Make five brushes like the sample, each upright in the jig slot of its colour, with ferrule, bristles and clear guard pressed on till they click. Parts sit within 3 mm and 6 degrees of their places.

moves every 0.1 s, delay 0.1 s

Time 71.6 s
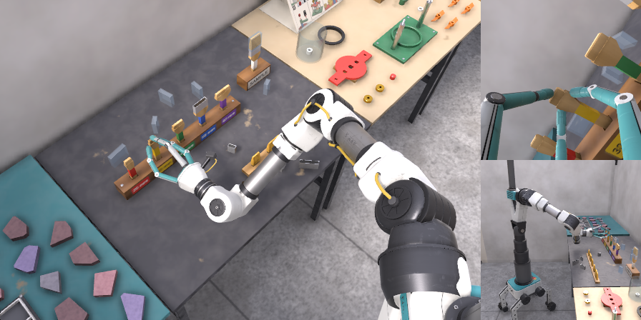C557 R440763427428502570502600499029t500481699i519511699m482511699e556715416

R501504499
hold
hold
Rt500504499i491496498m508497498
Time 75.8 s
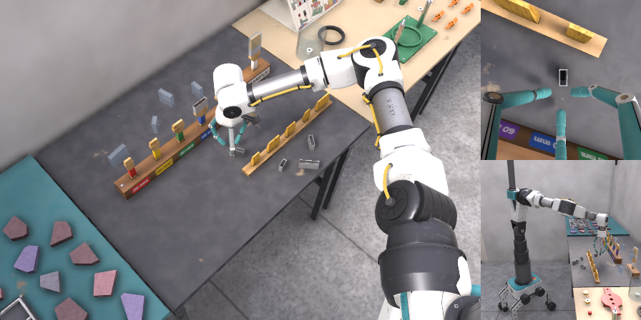C557 R494789445499600501421500439034t500477700i520512699m480512699e579683427

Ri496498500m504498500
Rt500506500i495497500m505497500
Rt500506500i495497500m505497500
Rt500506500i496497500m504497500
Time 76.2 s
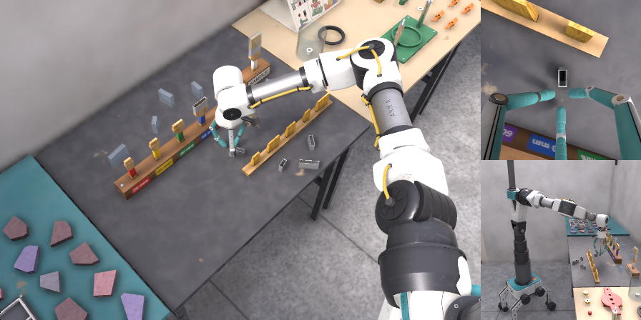C557 R494790445499600501421500439022t500484700i516509700m484509700e578684427

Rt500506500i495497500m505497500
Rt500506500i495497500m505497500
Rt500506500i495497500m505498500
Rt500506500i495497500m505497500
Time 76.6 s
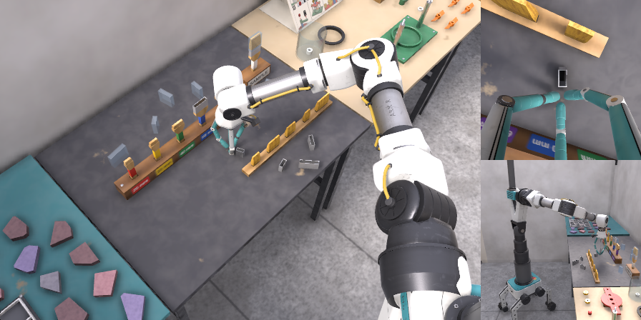C557 R494790445499600501421500439007t500492700i510505700m490505700e578684427

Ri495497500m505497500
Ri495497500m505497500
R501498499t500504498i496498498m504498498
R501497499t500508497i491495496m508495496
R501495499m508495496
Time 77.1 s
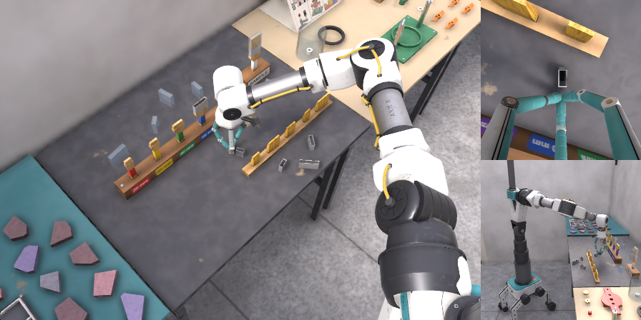C557 R494790445499600501421500439000t500495700i506504701m494504700e578684427

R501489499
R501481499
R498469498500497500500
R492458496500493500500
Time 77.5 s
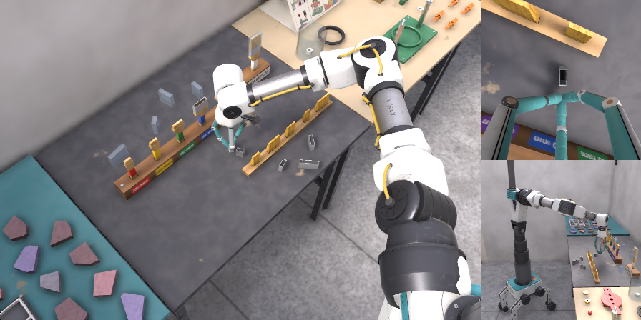C557 R494787445499600501421499439000t500496700i505504700m495504700e579682427

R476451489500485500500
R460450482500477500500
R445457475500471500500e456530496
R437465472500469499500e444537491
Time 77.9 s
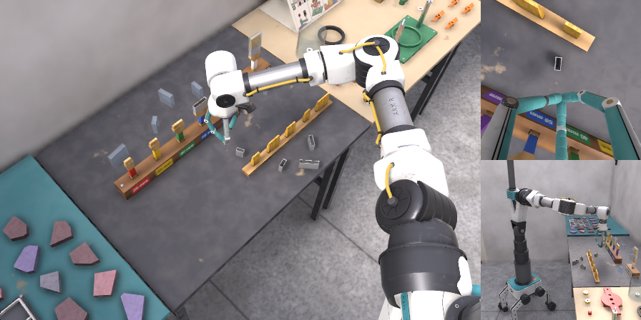C557 R489775443498600501428499431000t500496700i505504700m495504700e577683427

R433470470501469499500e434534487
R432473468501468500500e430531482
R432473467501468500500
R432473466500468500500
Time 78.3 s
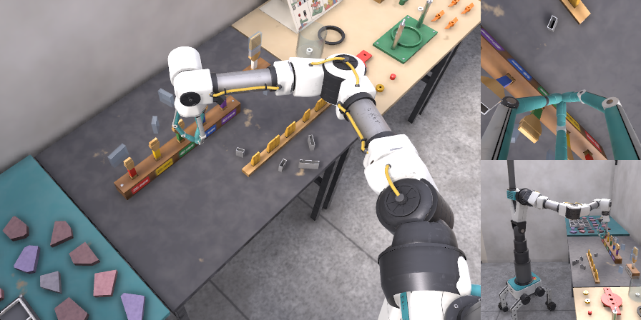C557 R469764435499600500455499411000t500496700i505504700m495504700e558694423

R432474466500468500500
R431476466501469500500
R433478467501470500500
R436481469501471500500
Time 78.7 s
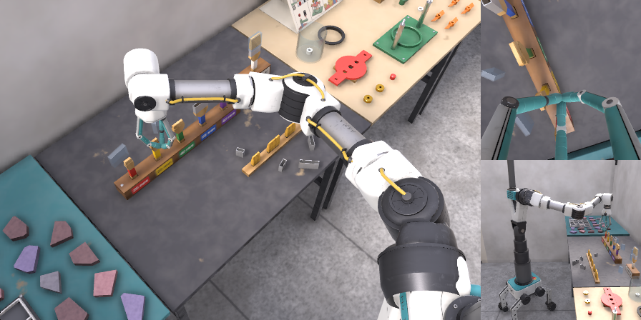C557 R445756424499600499490499400000t500496700i505504700m495504700e534698413

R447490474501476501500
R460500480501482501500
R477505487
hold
